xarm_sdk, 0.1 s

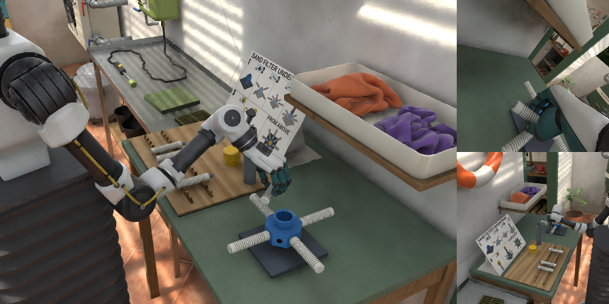R 486 -375 122, 6 -10 -99, 40 -91 12, 18, tips 15 30 124, 21 63 125, 4 63 125, -13 62 121, -27 60 109. Base. Camera -247 -1025 832, 56 64 -53, 75 -66 -1
arm.set_servo_cartesian([485.8, -375.3, 121.9, 173.4, -1.0, 23.8])
arm.set_gripper_position(158)
arm.move_thumb(15.3, 29.9, 123.9)
arm.move_index(21.3, 62.7, 125.1)
arm.move_middle(4.2, 62.8, 125.0)
arm.move_ring(-12.6, 62.4, 121.3)
arm.move_little(-27.1, 60.3, 109.2)
base.move(0.0, 0.0, 0.0)

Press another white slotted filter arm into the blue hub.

arm.set_servo_cartesian([485.5, -373.8, 122.7, 173.3, -1.0, 23.8])
arm.set_gripper_position(25)
arm.move_thumb(14.2, 51.2, 116.8)
arm.move_index(20.7, 51.0, 121.2)
arm.move_middle(4.5, 56.7, 122.4)
arm.move_ring(-12.3, 59.3, 120.4)
arm.move_little(-27.0, 60.3, 109.3)
